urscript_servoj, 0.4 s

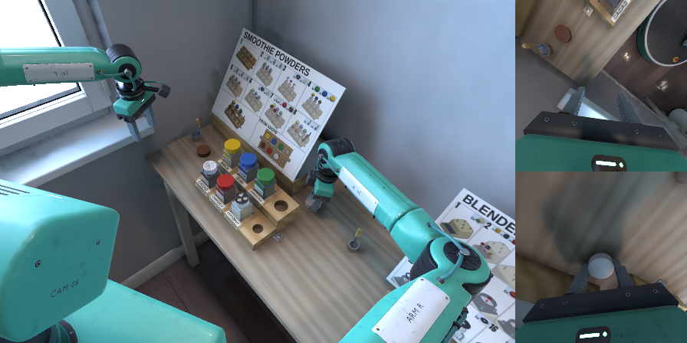R joints 77 33 -89 77 -94 78 -58, 683 -180 825, -2 12 -99, -98 -20 0, 47. L joints 118 49 -124 96 -73 76 130, 615 329 991, 0 0 -100, -100 -1 0, 62. Torso joints 604. Base. Camera 64 -219 1624, 62 22 -75, 36 -93 2
servoj([1.3493, 0.5686, -1.5485, 1.3415, -1.6321, 1.3670, -1.0087]) # right
rq_move(146) # right
servoj([2.0546, 0.8613, -2.1621, 1.6713, -1.2787, 1.3315, 2.2687]) # left
rq_move(112) # left
set_torso([0.604])
set_base([0.000, 0.000, 0.0000])

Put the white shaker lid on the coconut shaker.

servoj([1.4086, 0.6231, -1.5222, 1.4173, -1.5933, 1.4412, -1.0318]) # right
rq_move(152) # right
set_base([0.000, 0.000, -0.0001])
